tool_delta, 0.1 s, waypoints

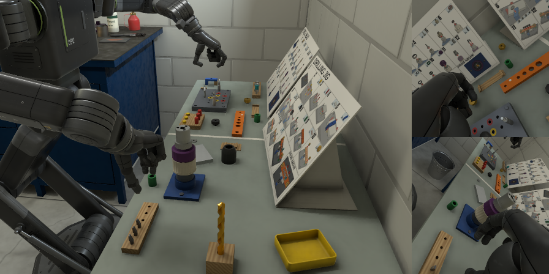R -132 396 588, 15 99 5, 25 -9 96, 45, tips 15 17 124, 24 77 126, 7 76 125, -10 41 66, -22 39 59. L 11 362 1261, 0 100 -1, -99 0 14, 33, tips 15 -14 108, 16 -80 109, 6 -44 74, -10 -41 66, -22 -40 60. Base. Camera 1334, 0 46 89, 100 1 0

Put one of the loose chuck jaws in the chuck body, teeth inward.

R517438552497497493501t500499500i500500500r500500500l500500500 L500500500500500501499t500500500i500500500m500500500r500500499l501500499 B500500500
